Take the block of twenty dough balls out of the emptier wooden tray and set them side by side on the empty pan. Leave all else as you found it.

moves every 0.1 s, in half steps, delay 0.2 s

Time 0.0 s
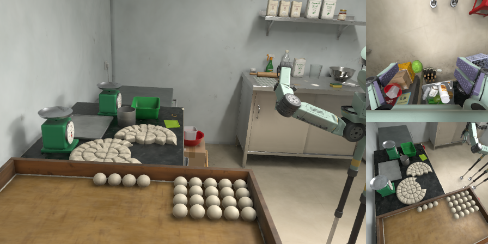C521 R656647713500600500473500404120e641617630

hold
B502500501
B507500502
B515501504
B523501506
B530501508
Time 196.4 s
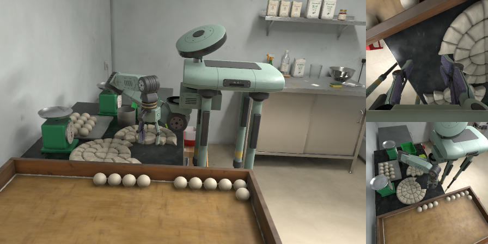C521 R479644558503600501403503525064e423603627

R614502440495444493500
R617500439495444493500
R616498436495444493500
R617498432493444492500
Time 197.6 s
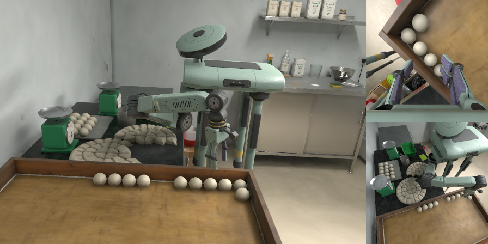C521 R550644516511599501437508423064e467608557

R564530461
R541530474
R522528485
R509522492
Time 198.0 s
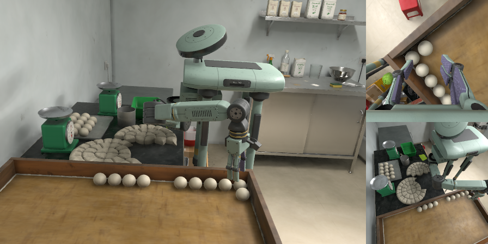C521 R564649508511599501442507419064e481610551

R502514497498500499500
hold
hold
hold
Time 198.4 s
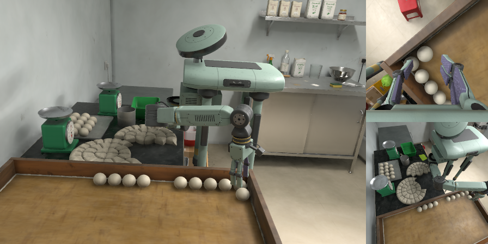C521 R566653507512599500442507419064e481612550

R506530499
R510560500
R512568501
R506556499
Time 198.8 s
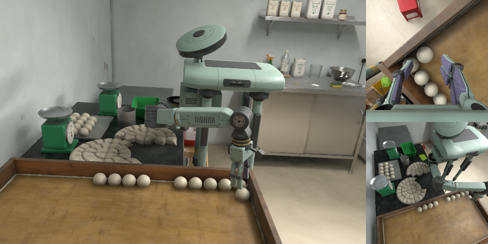C521 R567658507512599500442507419064e481614549

R494532488
R486514479
R493514487
R505524504500500500479
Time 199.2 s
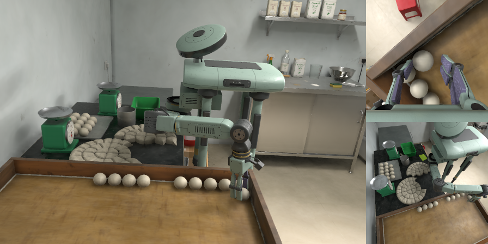C521 R566666505512599500442507419064e480618548

R508520509
R503510505
hold
hold
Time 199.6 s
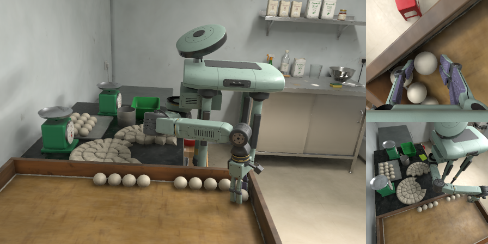C521 R567670506512599500442507419053e480620547

hold
hold
hold
hold
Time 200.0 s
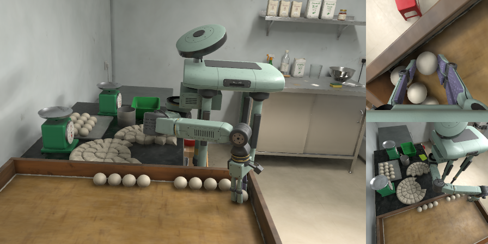C521 R567669506512599500442507419046e480620548

hold
hold
hold
hold
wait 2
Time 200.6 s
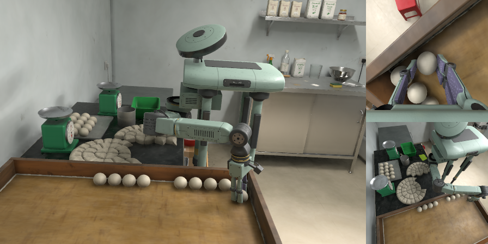C521 R567669506512599500442507419044e480620548

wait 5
R500470500
R499438502
R488402499
R470394496
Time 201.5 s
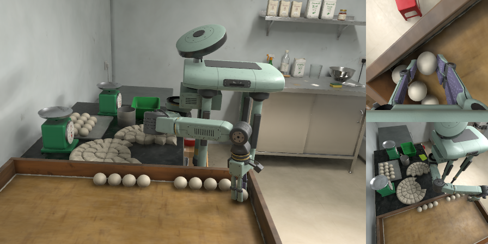C521 R567663506512599500442507419044e481617548

R429406493500504500500
R393434490500508500500
R369462488503518500500e412494537
R364484492504526501500
